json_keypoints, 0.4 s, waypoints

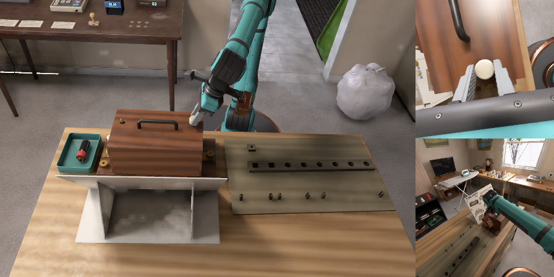R 507 -278 185, -5 -40 -91, -99 12 0, 29. Camera 1329 -368 954, -68 11 -72, 11 99 5
{"arm": {"points": [512.1, -229.8, 294.6, 530.8, -280.9, 184.8, 482.3, -275.2, 184.8]}}

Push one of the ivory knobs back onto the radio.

{"arm": {"points": [512.3, -230.1, 287.0, 516.5, -279.4, 177.3, 496.7, -277.1, 177.3]}}
